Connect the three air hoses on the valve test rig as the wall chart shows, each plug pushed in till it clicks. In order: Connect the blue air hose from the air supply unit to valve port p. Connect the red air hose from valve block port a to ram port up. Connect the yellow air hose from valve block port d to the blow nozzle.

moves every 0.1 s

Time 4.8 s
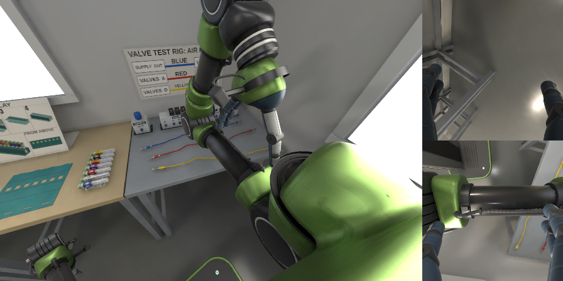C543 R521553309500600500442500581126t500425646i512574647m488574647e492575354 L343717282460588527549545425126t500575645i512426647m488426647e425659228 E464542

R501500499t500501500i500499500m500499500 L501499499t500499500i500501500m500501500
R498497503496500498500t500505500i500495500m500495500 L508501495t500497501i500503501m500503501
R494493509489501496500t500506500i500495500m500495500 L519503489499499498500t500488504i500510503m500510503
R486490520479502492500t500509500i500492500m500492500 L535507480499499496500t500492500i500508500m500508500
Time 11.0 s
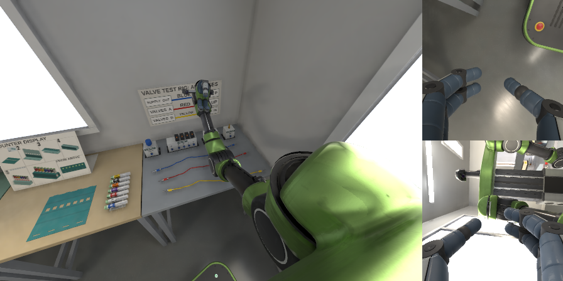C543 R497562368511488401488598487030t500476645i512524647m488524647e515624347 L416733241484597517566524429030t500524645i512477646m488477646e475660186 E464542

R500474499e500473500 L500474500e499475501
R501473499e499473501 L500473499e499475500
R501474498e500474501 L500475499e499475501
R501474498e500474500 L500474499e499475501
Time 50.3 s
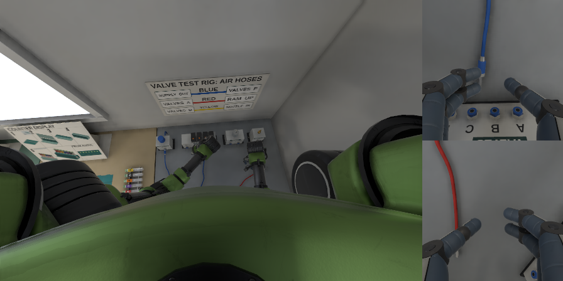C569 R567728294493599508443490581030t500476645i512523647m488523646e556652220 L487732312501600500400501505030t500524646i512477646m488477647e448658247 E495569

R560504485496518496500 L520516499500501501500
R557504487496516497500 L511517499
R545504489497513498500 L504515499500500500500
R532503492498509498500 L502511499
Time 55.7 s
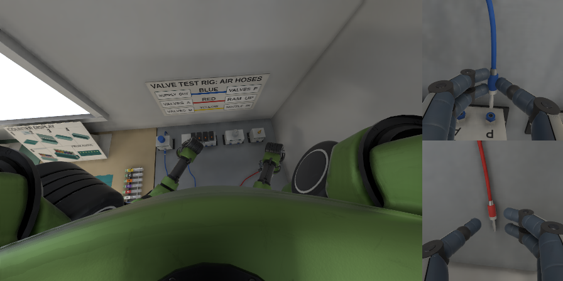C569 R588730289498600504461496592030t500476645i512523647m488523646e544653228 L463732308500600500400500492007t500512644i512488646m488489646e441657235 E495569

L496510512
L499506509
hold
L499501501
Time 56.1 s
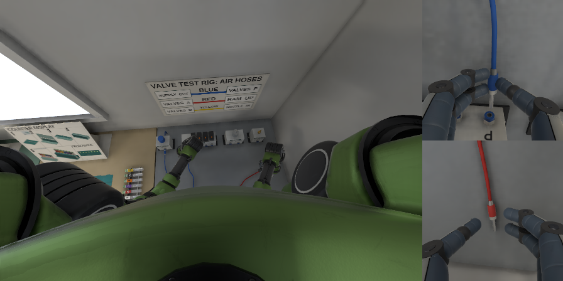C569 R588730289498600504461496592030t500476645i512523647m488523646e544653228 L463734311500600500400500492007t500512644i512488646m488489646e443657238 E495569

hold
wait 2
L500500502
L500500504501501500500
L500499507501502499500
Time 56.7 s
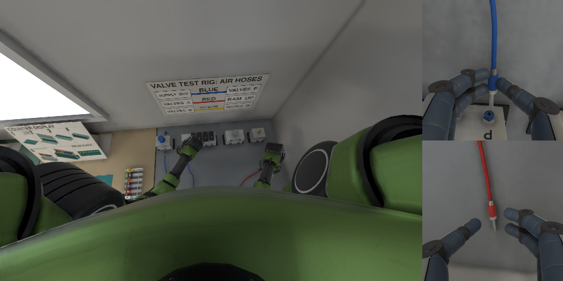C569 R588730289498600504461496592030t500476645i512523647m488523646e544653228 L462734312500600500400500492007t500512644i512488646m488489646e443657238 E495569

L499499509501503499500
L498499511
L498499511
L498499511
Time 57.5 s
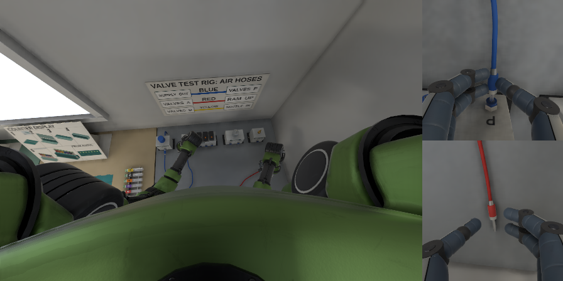C569 R588730289498600504461496592030t500476645i512523647m488523646e544653229 L462734319501600500400501494007t500512644i512488646m488489646e446658243 E495569

L499499503t500501500i500499500m500499500
Lt500502500i500498500m500498500
Lt500503500i500497500m500497500
hold
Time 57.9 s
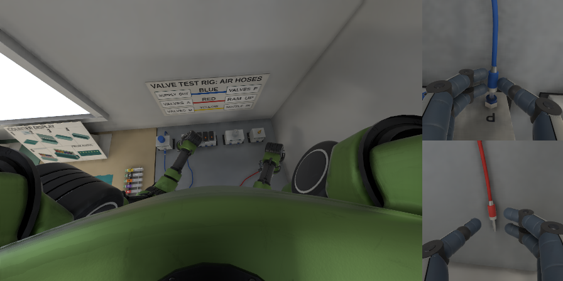C569 R588730289498600504461496592030t500476645i512523647m488523646e544653228 L462734320501600501400501494012t500515644i512486646m488486646e446658243 E495569

hold
Lt500501500i500498500m500497500
L500500498t500502501i500498500
L501501496500498500500t500502501
L501502493499497501500t500498501i500504500m500504500
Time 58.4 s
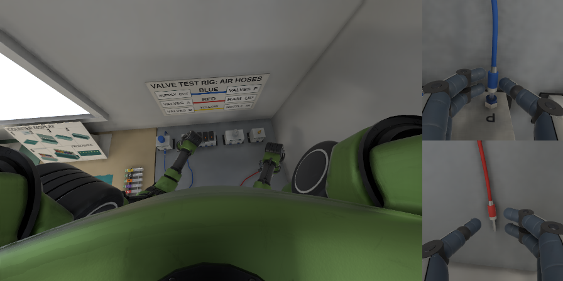C569 R588730289498600504461496592030t500476645i512523647m488523646e544653228 L462734319501600501400501494018t500518645i512483646m488483646e446658243 E495569

L501502494t500496500
L500501496t500496500i500505500
Lt500495500i500505500m500504500
L500500499t500501500i500505500m500499500
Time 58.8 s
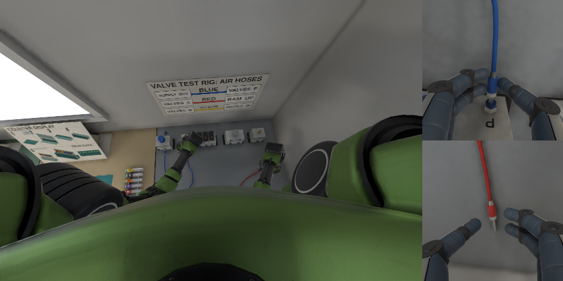C569 R588730289498600504461496592030t500476645i512523647m488523646e544653228 L462735318500600500400500492011t500514646i512487647m488486647e446658243 E495569

L500500501t500499500i500501500m500501500
L500500504t500490496i500507497m500508497
L499500507t500481491i500513494m500514494
L499500511t500481490i500514493m500514494
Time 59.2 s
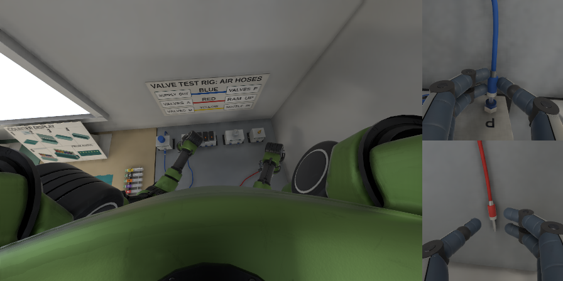C569 R588730289498600504461496592030t500476645i512523647m488523646e544653229 L462735319500600499400500492008t500513645i512488647m488487646e446658244 E495569

L498499514t500480490i500516492m500516493
L498499517t500479489i500518491m500518492
L498499519t500479489i500519491m500519492
L499499519
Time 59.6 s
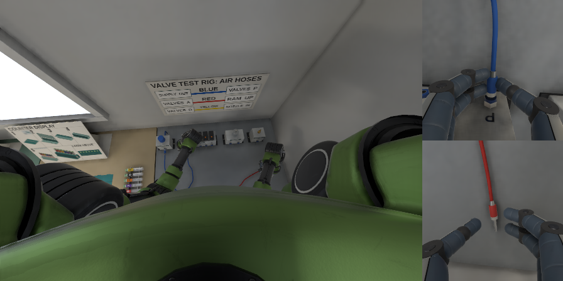C569 R588730290498600504461495592030t500476645i512523647m488523646e544653229 L461735322500600499400500492007t500512644i512488646m488487646e447658248 E495569

Lm500519491
hold
hold
hold
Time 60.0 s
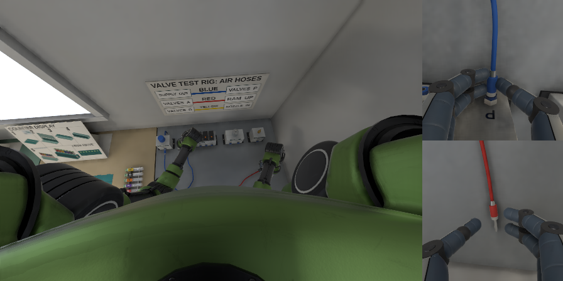C569 R588730290498600504461495592030t500476645i512523647m488523646e544653230 L461735324500600498400499492007t500512644i512488646m488487646e448658250 E495569

hold
L500499505
L500499498t500483492i500515494m500514494
L500499497502499499500t500494497i500505498m500505498
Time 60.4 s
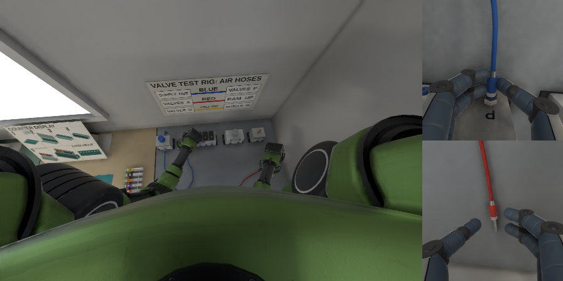C569 R588730290498600504461495592030t500476645i512523647m488523646e544653229 L461735323500600499400499492007t500512644i512488646m488487646e447658248 E495569

Lt500501500i500499500m500499500
Lt500502500i500498500m500498500
Lt500503500i500497500m500497500
Lt500504500i500496500m500496500
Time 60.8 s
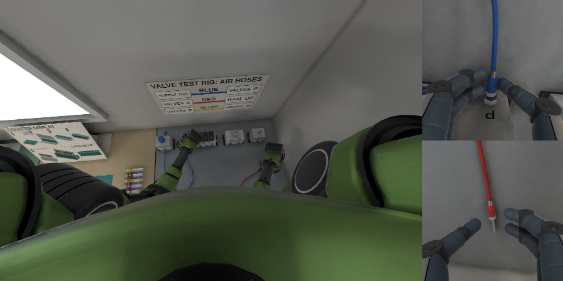C569 R588730289498600504461496592030t500476645i512523647m488523646e544653228 L461735321500600500400500491013t500515644i512486647m488485646e447658246 E495569

Lt500507501i500493500m500495500
hold
hold
hold
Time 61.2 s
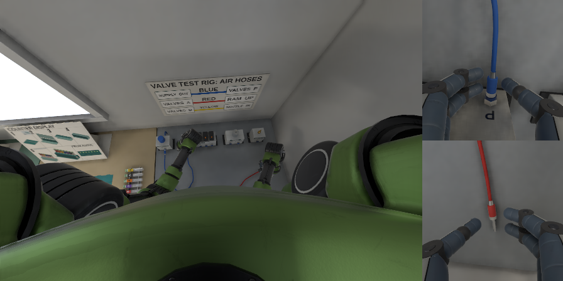C569 R588730289498600504461496592030t500476645i512523647m488523646e544653228 L461735321500600500400500491025t500521645i512479647m488480647e447658246 E495569

Lm500499500
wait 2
L500495498t500501500m500499500
L500490496t500503500i500499500m500498500
L498484492500498500500
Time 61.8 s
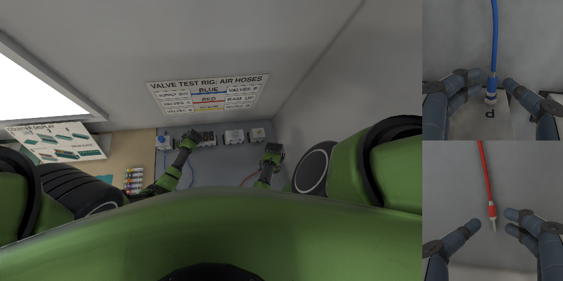C569 R588730289498600504461496592030t500476645i512523647m488523646e544653228 L462733321500600500400500491027t500522645i512479647m488478647e447658245 E495569

L496482485500494500500i500499500
L493485476500488500500i500499500
L491491467501483499500
L489496461501480498500
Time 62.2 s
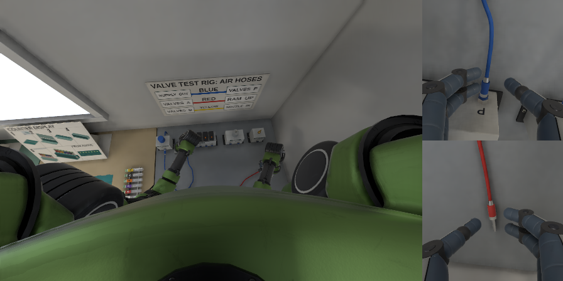C569 R588730289498600504461496592030t500476645i512523647m488523646e544653228 L460728314501600501402501479030t500524645i512477647m488477647e444657239 E495569

L488499459502478496500
L487501459502477496500
L486502459502477496500
L486500458502477496500
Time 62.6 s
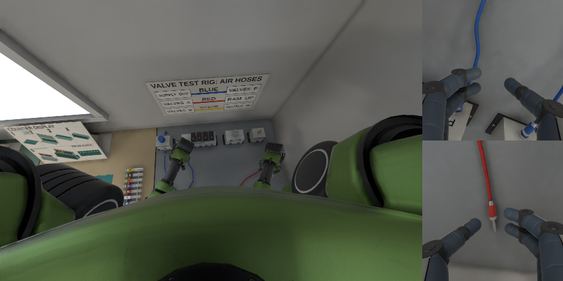C569 R588730289498600504461496592030t500476645i512523647m488523646e544653228 L455728300504600504411506454030t500524645i512477647m488477647e440656226 E495569

L487499457503477497500
L488500456502477498500
L488502457501477499500
L487505457500477501500
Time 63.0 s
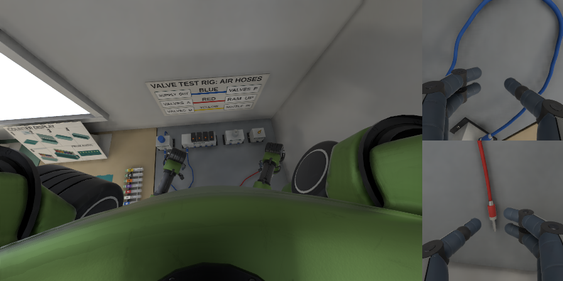C569 R588730289498600504461496592030t500476645i512523647m488523646e544653229 L451729285506599508428510431030t500524645i512477647m488477647e437651212 E495569

L487507458499477502500
L487507459498477502500
L487506460497477502500
R500502500 L487504459497477502500
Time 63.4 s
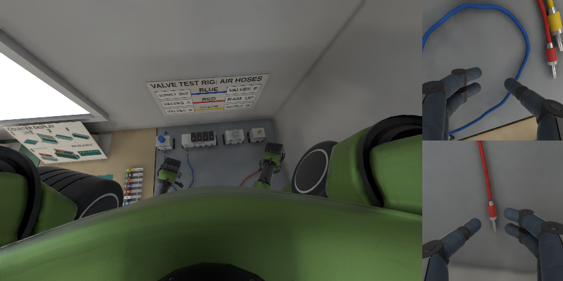C569 R588730289498600504461496592030t500476645i512523647m488523646e544653229 L446731271501600508450507414030t500524645i512477647m488477647e438647202 E495569

R501505500499500500500 L487503458496477502500
R501510500499500499500 L488504458496477502500
R501513500498501499500 L490505461496478502500
R501516499498501499500 L492509468497482502500
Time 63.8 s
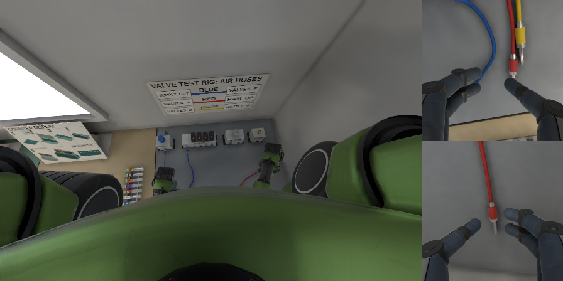C569 R588733289499600503461497592030t500476645i512523647m488523646e545654230 L442732257497600503476502403030t500524645i512477647m488477647e445642193 E495569

R502517499498501499500 L494512476498487501500
R501514499 L496514486499492501500
R501509500 L498513493
R500504500499500500500 L499509499
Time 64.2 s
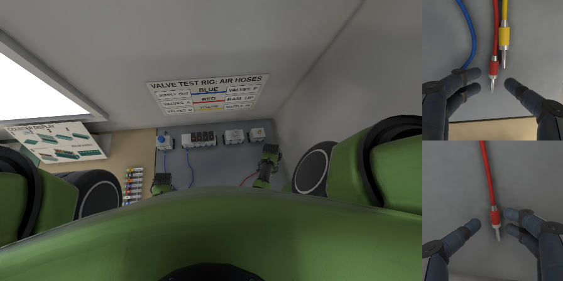C569 R588738289500600501462499593030t500476645i512523647m488523646e546654232 L440737250496600501488500401030t500524645i512477647m488477647e451641191 E495569

R500502500
hold
R500500500
hold
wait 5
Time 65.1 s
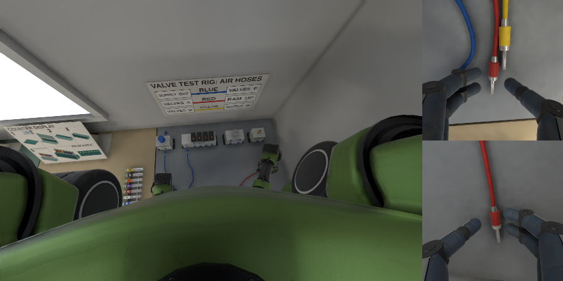C569 R589738289499600500462500593030t500476645i512523647m488523646e546655232 L440738250496600501488500401030t500524645i512477647m488477647e452641192 E495569

R500502502500497500500i500499500 L501505501500499500500t500496500i500505500m500505500
R501504504500495500500t500507498i500494498m500495499 L501509501500497500500
R501505505500495500500t500503500i500496500m500497500 L501511501t500496500
R501505503t500505499i500495499m500496499 L500510500i500502499
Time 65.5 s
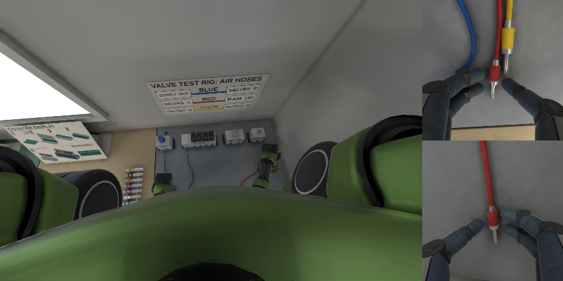C569 R589740290499600500458500591023t500480645i512519646m488520646e547655233 L440741251496600501490500400022t500520645i512482647m488482647e452642193 E495569

R500506501t500512496i500489497m500490497 L502507499499500498500t500493498i500506498m500506498
R500506500t500501500i500499500m500499500 L505504499499500497500t500498500i500502500m500502500
R500505500t500505499i500496499m500495499 L507501499500500497500t500495498i500505499m500505499
R500505499t500493503i500506502m500504502 L507501499500500497500t500502501i500498501m500498501
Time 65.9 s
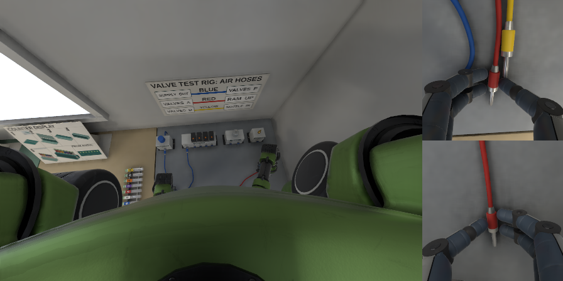C569 R589742290499600500457500591012t500486643i512514645m488515645e547655234 L442742250498600500490500400013t500516644i512486646m488486646e452643194 E495569

R500505499 L504502500t500503502i500497501
R499506499 Lt500504502
L501503501i500497501m500497501
Rt500497501i500503501m500502501 L501503500t500503502
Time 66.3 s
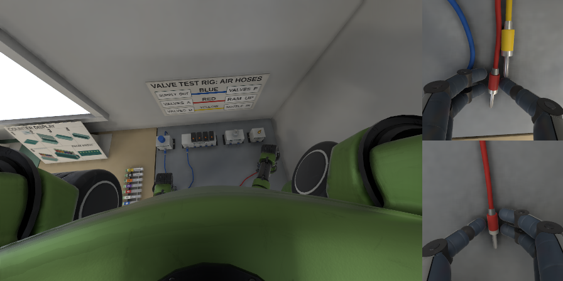C569 R589742290500600500458500591018t500482645i512517646m488517646e548655234 L443742251500600500490500400016t500517645i512484646m488484646e452643195 E495569

R500504500t500501501i500498501m500498501 Lt500498501i500503501m500503501
Rt500503501i500497501m500497501 Lt500496500i500504500m500504500
Ri500496501m500496501 Lt500495500i500505500m500505500
R500505500t500504500i500495500m500495500 Lt500495500i500505500m500506500
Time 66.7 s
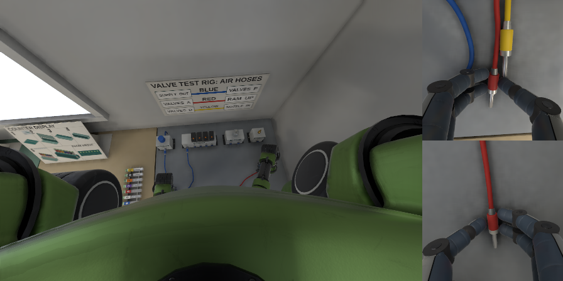C569 R589742290500600500458500591014t500483645i512514647m488515647e548655234 L443742250500600500490500400011t500515646i512487647m488487647e451643195 E495569

Rt500505500i500495500m500495500 L501504501t500499500i500501500m500501500
R500505501i500495500m500495500 Lt500491496i500507497m500507497
Rt500501500i500499500m500499500 Lt500482491i500513494m500513494
R500506502t500510496i500493497m500493497 Lt500476487i500518491m500519491
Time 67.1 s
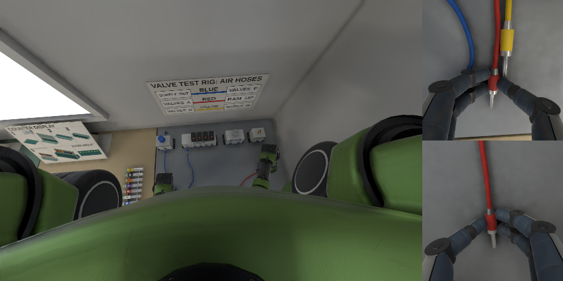C569 R589742290500600500458500591011t500484646i512512647m488512647e548655234 L443742251500600500490500400008t500513644i512489646m488489646e451643195 E495569

R501505501t500519491i500486494m500486494 Lm500518492
R501501501t500524487i500482491m500482491 L500499500
R501495500 L501494500t500478489
R501486500t500522489i500482492 L501485500
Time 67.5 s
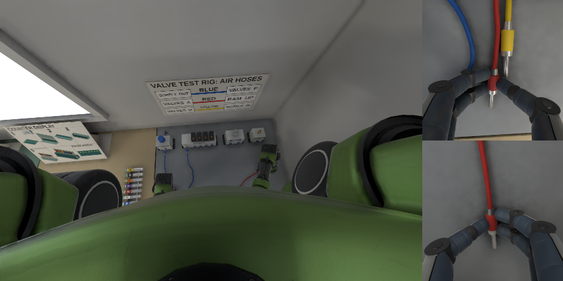C569 R589741290499600500458500591007t500487644i512511646m488511646e547655234 L443741250500600500490500400007t500513644i512489646m488489646e451642194 E495569

R500479500m500482492 L500477500
R500483499 L499481500
R499491499 L499490499
L500497500
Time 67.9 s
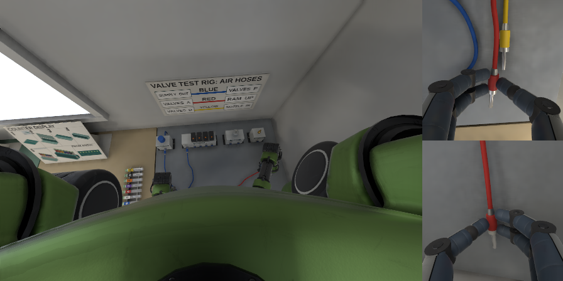C569 R589736290499600500458500591007t500487644i512511646m488511646e546655232 L443736250500600500490500400007t500513644i512489646m488489646e452641192 E495569

hold
hold
hold
hold
R501500500
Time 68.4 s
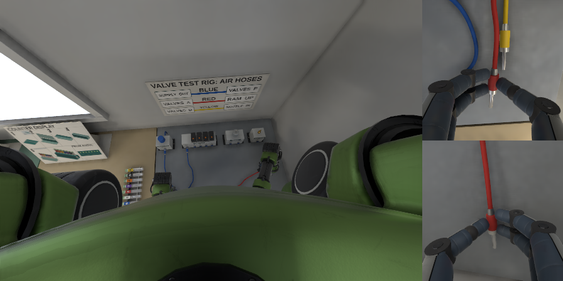C569 R589736290499600500458500591007t500487644i512511646m488511646e546655232 L443735250500600500490500400007t500513644i512489646m488489646e451641191 E495569

hold
hold
hold
R498496504500498500500 L501494503501502500500
R494489508501496500500 L503485507502505499500
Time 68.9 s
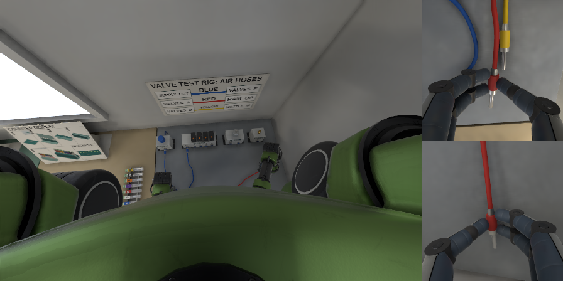C569 R589736290499600500457500590007t500487644i512511646m488511646e546655232 L443735250500600500490500401007t500513644i512489646m488489646e451641191 E495569

R489478515502493500500 L507473513505509499500
R484470519503490501500 L510465517508513498500
R481464523505488503500 L512461520511516498500
R480462524507487505500 L514461521512517497500
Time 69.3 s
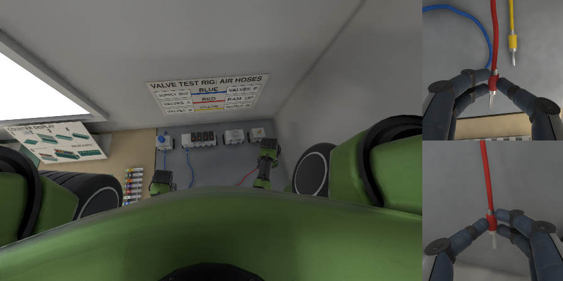C569 R585727297499600503448497585007t500487644i512511646m488511646e548654230 L446724256502600508476509403007t500513644i512489646m488489646e441638188 E495569

R478462524508486507500t500521490i500481491 L516465523511518496500
R476464522508484507500 L517469526510519496500
R475468518507483507500 L517474528509520495500
R475472515506482506500 L518479530508520495500
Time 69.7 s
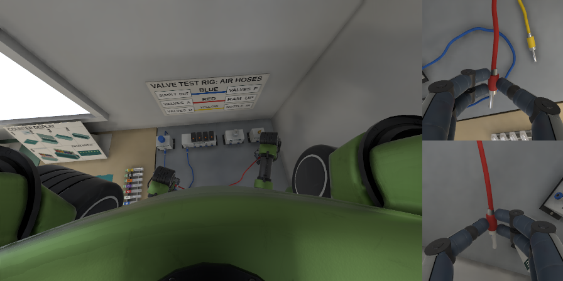C569 R576714305490599511434485573007t500487644i512511646m488511646e551654228 L452713265510598520456522413007t500513644i512489646m488489646e430637189 E495569

R474479513504481505500 L518484530507520496500
R473485512503481503500 L519488531506521496500
R473491511501481502500 L519492531504521497500
R473495510500481500500 L519496533503521497500
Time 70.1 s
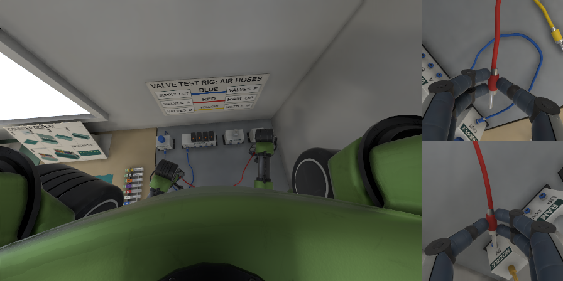C569 R567708309483598512420479556007t500487644i512511646m488511646e554654226 L458708276520595523437531428007t500513644i512489646m488489646e428641195 E495569

R473500509499481499500 L518501533502521498500t500479490i500518492m500519491
R473504507498481497500 L518506533501522499500
R474510506498482494500 L518512532499522501500
R475514504497483492500 L519518532498521504500
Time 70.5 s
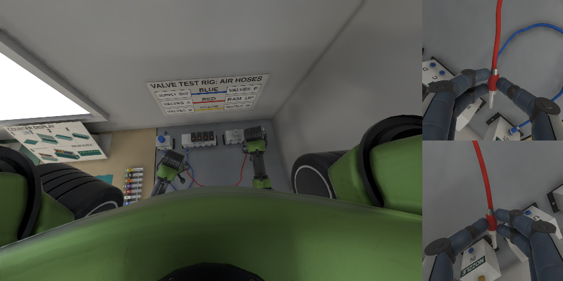C569 R557709312485599506408483536007t500487644i512511646m488511646e559654229 L465709287527595518421532448007t500513644i512489646m488489646e431648207 E495569

R476519503497483491500 L519521530497520506500
R476521502498483491500 L518522529497520507500
R474525501499483493500 L516524527497519509500
R473529501499483496500 L515526526497518511500
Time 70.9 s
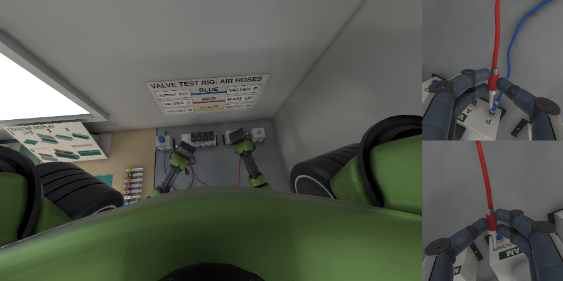C569 R549716312495600501401495516007t500487644i512511646m488511646e564655234 L471717297522597508408524468007t500513644i512489646m488489646e435654222 E495569

R473534501499483499500 L515528524497516514500
R476537501500483500500 L514529522497515514500
R481534504500486501500 L512528521498513512500
R486527507500490501500 L508526520499510509500
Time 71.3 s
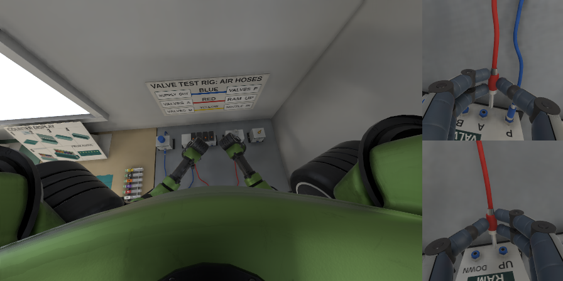C569 R540729313497600499400497496007t500487644i512511646m488511646e565656238 L476728305507600501401507485007t500513644i512489646m488489646e441657237 E495569

R492519510500494501500 L504520519500506505500
R495513512 L502514517500503502500
R498508511 L499508513
R499504508 L499505508
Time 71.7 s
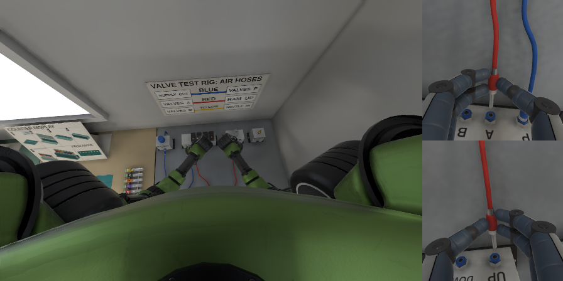C569 R538734317496600499400496491007t500487644i512511646m488511646e562657242 L477734312503600500400503491007t500512644i512489646m488489646e446658244 E495569

R500501504
L500500501
hold
hold
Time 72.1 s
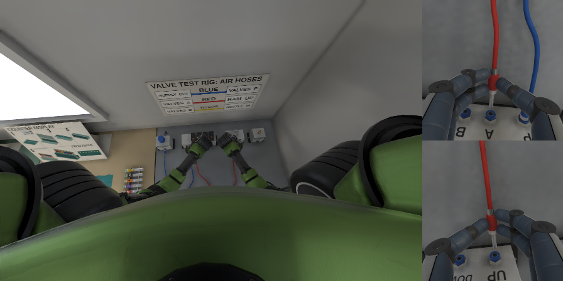C569 R538735318496600499400496491007t500487644i512511646m488511646e562657243 L476734313503600500400503491007t500512644i512489646m488489646e447658244 E495569

Rt500520491i500481490m500481491
hold
R500499498 L499500498
hold
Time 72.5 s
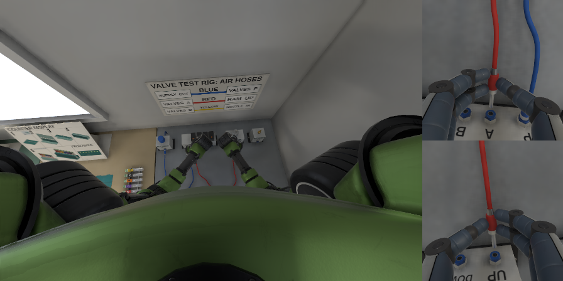C569 R538735318496600499400496491007t500487644i512510646m488511646e562657243 L476734313503600500400503491007t500512644i512489646m488489646e447658244 E495569

hold
hold
L500499499
hold
R499499500 L500499500500501500500
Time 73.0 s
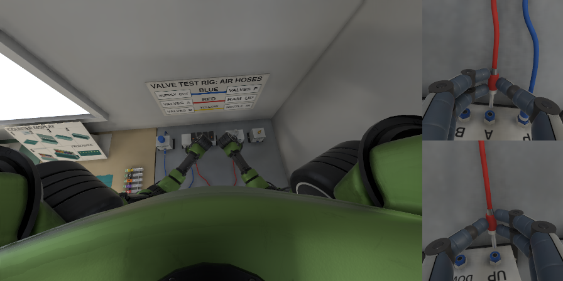C569 R538735318496600499400496491007t500486644i512510645m488510646e562657243 L476734313503600500400503491007t500512644i512489646m488489646e446658244 E495569

R499499501501500500500 L500499501
R499498502 L499498503499501500500
R500498505502501500500 L499498506499501500500
R500498508 L499498509
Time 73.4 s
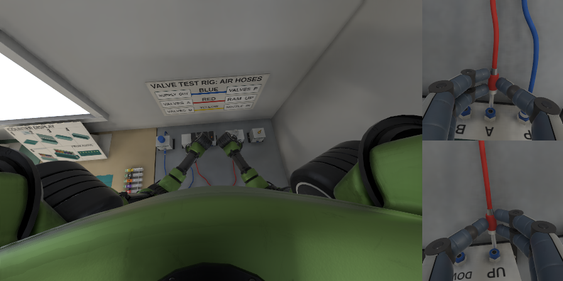C569 R538734320496600501400496492007t500486644i512510645m488510646e562657244 L476734314503600499400503492007t500512644i512489646m488489646e447658245 E495569

R499499510 L499499510
R499499511 L499499511500501500500t500480491i500519491
R499499511 L499499511
R499499511 L499500510
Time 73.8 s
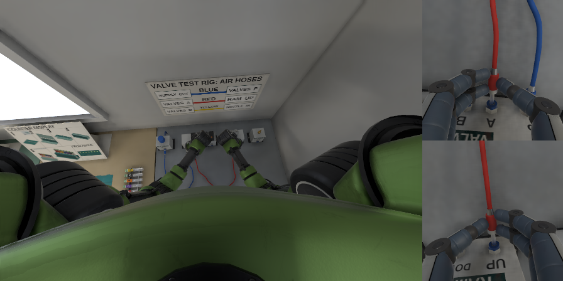C569 R537734324496600501400496492007t500486644i512510645m488510646e560657246 L476734318503600499400503493007t500513644i512489646m488489646e449657248 E495569

R499499509 L499500508
R499499507t500516493i500486494m500486494 L500499506t500485493i500514493m500514493
Rt500506498i500495498m500495498 L500499505t500495498i500505498m500505498
Rt500499500i500501500m500501500 Lt500501500i500499500m500499500
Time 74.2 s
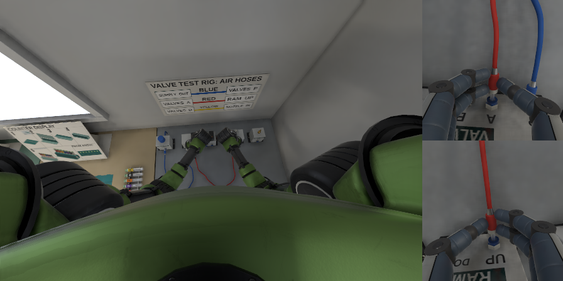C569 R537734326496600501400496492008t500486645i512511646m488511646e559657249 L476734321503600499400503493008t500514645i512488646m488489646e450657250 E495569

Rt500498500i500502500m500502500 Lt500502500i500498500m500498500
Rt500497500i500503500m500503500 Lt500503500i500496500m500497500
Lm500497500
hold
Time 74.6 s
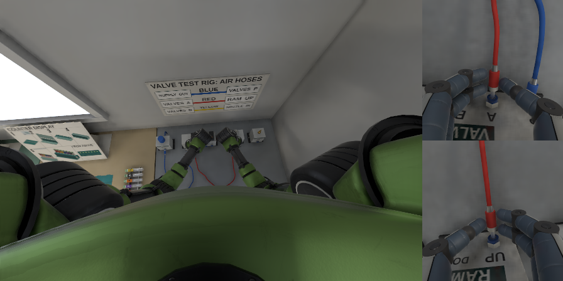C569 R537734326496600501400496492014t500483645i512514646m488514646e559657248 L476734321503600499400503493015t500517645i512485646m488486646e450657250 E495569

Ri500503500m500503500 Li500498500m500497500
Ri500503500m500503500 Lt500501500i500498500m500497500
R501501495t500499500m500503500 L500501496501499500500t500501501
R501503493499499500500t500503501i500497501m500496501 L501503493501498500500t500498501i500503501m500503501
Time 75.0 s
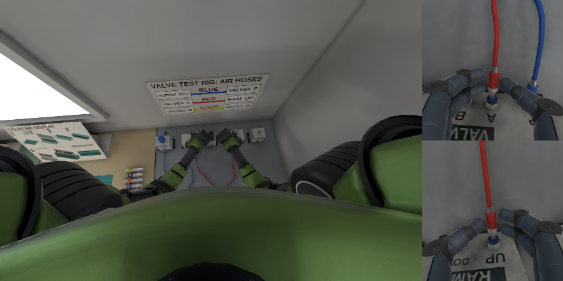C569 R537734325496600501400496492018t500482645i512516646m488517646e559657248 L476734320503600499400503493018t500518645i512483646m488483646e450657250 E495569

R501503494498499500500m500496501 Lt500497501
Rt500504500i500496500m500495500 L500502496t500495500i500504500m500504500
R500500498t500503500i500495500m500494500 Lt500500499i500506500m500506500
Rt500500499i500495500m500499500 L500500499t500501500i500506500m500506500
